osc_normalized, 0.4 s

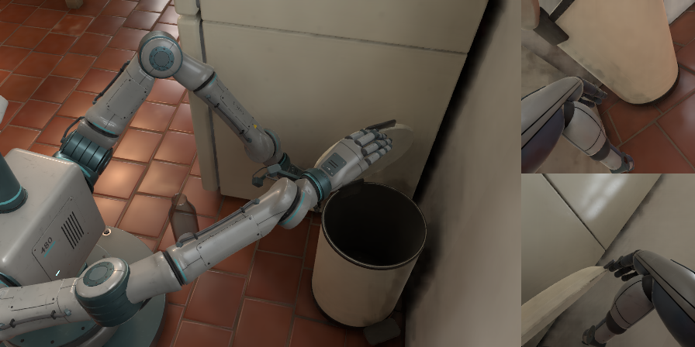R 683 308 553, 44 66 -60, 37 48 80, 93, tips 15 -10 122, 22 104 118, 4 105 123, -13 105 119, -28 102 98. L 540 407 209, 0 0 -100, -100 -4 0, 93, tips 15 10 122, 21 -103 119, 4 -105 123, -13 -106 119, -28 -102 98. Camera 690 -392 1284, -20 62 -76, 95 30 0

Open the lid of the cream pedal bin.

[-0.174, 0.253, 0.050, 0.016, -0.061, 0.105, -1.00, 0.000, 0.000, 0.000, -0.006, -0.027, 0.008, 0.000, 0.000, 0.000, 0.000, 0.000, 0.000, 0.000, 0.000, 0.000, 0.000, 0.000, 0.000, 0.000, 0.000, 0.000, -1.00, 0.000, 0.000, 0.000, 0.000, 0.000, 0.000, 0.000, 0.000, 0.000, 0.000, 0.000, 0.000, 0.000, 0.000, 0.000]
